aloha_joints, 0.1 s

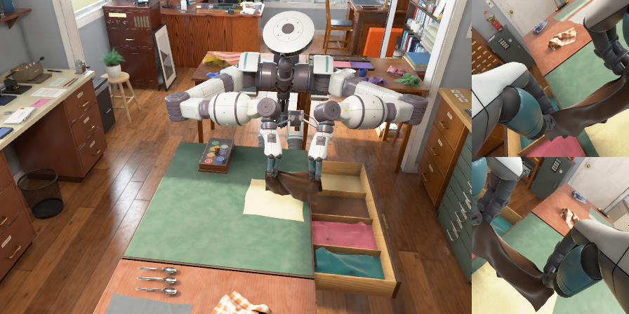R joints 121 36 -78 113 55 -87 68, 751 -15 977, 3 0 -100, 99 11 3, 0, tips 21 52 152, 28 70 154, 7 66 153. L joints 124 51 -81 116 60 -78 61, 755 146 982, 4 0 -100, -99 10 -4, 0, tips 17 -55 150, 26 -69 154, 4 -69 154. Torso joints 326. Base. Camera 1984 13 1849, -83 -12 -55, -14 99 0
[2.157, 0.891, -1.408, 2.029, 1.041, -1.367, 1.061, 0.00, 0.017, -0.055, 0.150, 0.026, -0.069, 0.154, 0.004, -0.069, 0.154, 2.111, 0.626, -1.365, 1.973, 0.963, -1.510, 1.191, 0.00, 0.021, 0.052, 0.152, 0.028, 0.070, 0.154, 0.007, 0.066, 0.153, 0.326, 0.000, 0.000, 0.000]

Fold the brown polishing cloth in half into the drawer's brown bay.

[2.149, 0.960, -1.393, 2.088, 1.059, -1.369, 1.049, 0.00, 0.026, -0.084, 0.136, 0.029, -0.045, 0.143, 0.006, -0.058, 0.148, 2.110, 0.585, -1.363, 2.000, 0.956, -1.554, 1.243, 0.00, 0.026, 0.084, 0.136, 0.029, 0.046, 0.143, 0.007, 0.057, 0.148, 0.326, 0.000, 0.000, 0.000]
